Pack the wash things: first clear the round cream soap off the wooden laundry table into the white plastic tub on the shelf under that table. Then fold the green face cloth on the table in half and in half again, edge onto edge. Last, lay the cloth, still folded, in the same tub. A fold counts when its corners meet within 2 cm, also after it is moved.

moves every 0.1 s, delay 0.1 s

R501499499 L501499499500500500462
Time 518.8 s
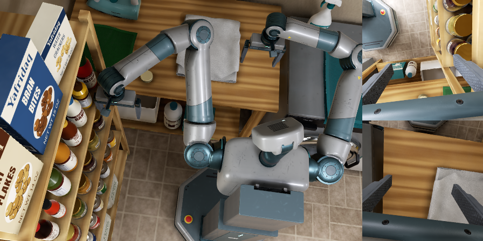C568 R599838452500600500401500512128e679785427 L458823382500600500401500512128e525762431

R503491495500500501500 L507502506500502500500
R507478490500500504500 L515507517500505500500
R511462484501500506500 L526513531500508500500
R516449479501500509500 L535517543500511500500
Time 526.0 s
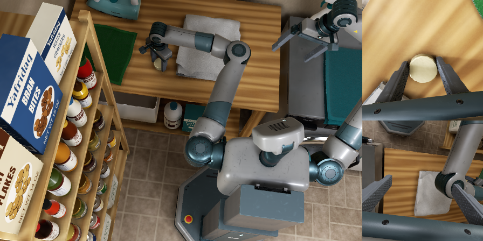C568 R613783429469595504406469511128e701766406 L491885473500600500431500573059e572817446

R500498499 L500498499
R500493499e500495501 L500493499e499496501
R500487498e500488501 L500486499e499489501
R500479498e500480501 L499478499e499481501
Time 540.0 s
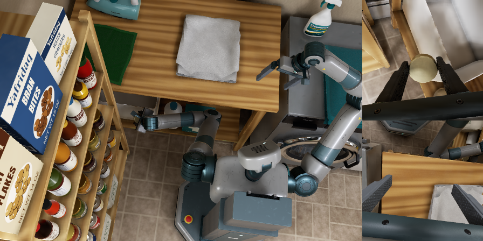C568 R613841429469595504406469511128e701824406 L461982445469584544536467587059e562949427

L487489572508507503500
L486499572e495485512
L488509570502503501500e494486511
L491520567498501499500
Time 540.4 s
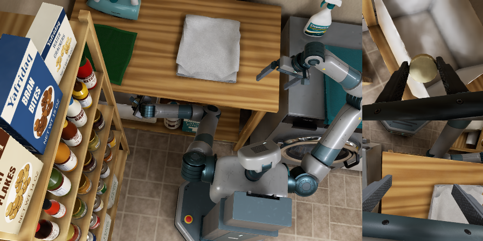C568 R613841429469595504406469511128e701824406 L458979467470580553543462582059e560944431

L496531562493500497500
L502542554488499495500
L507550546484498493500
L511557536481496492500
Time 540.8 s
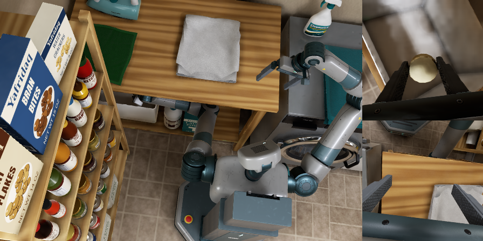C568 R613841429469595504406469511128e701824406 L458989487473585546542468585059e558940435

L514562527480495490500
L517566518481495489500
L517569511482494489500
L517571505484494489500
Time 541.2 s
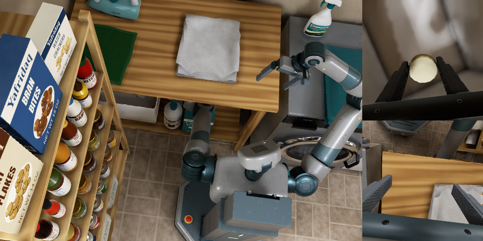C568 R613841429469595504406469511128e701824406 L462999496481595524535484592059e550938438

L517571500486493489500
L516567496489493489500
L515562493491493489500
L513554492493494490500
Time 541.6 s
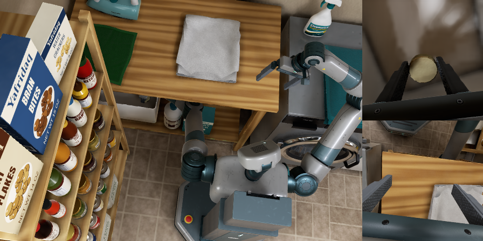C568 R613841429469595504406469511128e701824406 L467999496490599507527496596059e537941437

L511544492495495492500
L509534492497496494500
L507525493498497495500
L505515496
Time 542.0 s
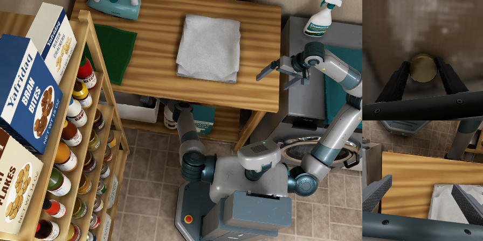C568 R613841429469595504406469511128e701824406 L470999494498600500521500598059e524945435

hold
hold
hold
hold
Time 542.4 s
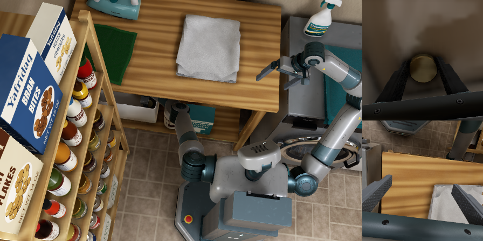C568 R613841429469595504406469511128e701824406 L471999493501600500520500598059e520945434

L500500499500500500519
hold
hold
hold
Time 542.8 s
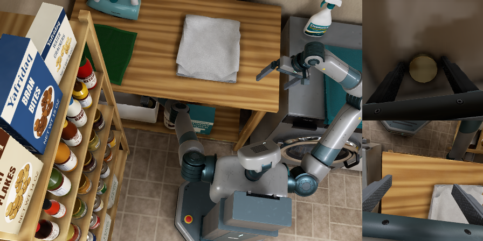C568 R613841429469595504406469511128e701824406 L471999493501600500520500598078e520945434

hold
Le496496502
Le496491505
Le496487507
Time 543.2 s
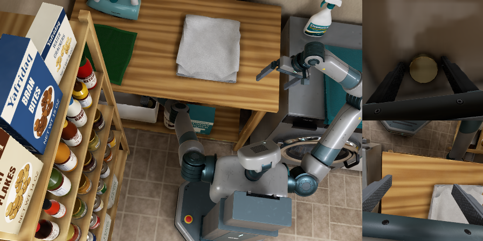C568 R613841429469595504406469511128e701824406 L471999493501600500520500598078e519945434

Le496486509
Le496486509
Le495486508
Le494486508
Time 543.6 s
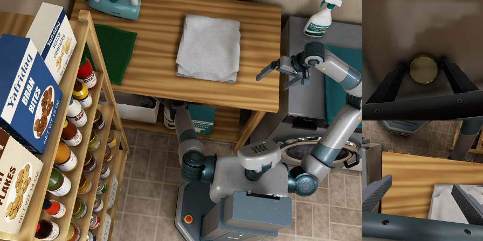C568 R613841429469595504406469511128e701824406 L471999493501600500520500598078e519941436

Le493486507
Le492486506
Le491487506
L500493499
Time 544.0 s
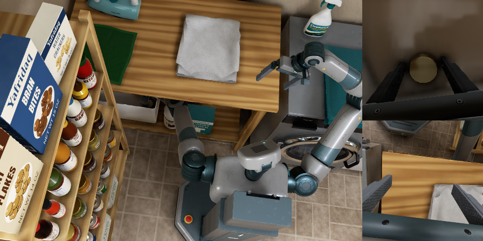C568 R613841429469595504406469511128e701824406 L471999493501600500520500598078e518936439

L499483500499501501500
L497469500500502502500e515473516
L494453501500503504500
L489441500502505507500
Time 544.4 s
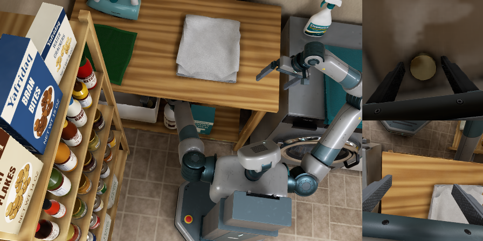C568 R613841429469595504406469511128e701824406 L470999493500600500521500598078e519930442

L501497501501500500500
hold
hold
hold
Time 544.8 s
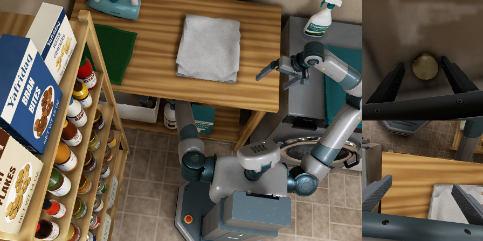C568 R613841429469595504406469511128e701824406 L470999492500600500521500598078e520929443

hold
L500498499
Le500507497
hold
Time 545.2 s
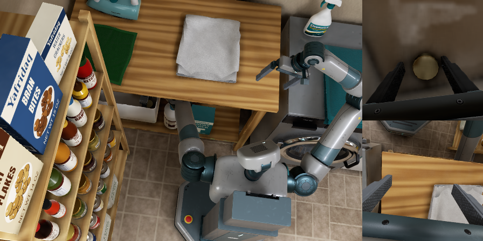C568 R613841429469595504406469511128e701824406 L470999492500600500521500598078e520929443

Le503513495
L501500499
R500499499 L501499500500500500500
hold
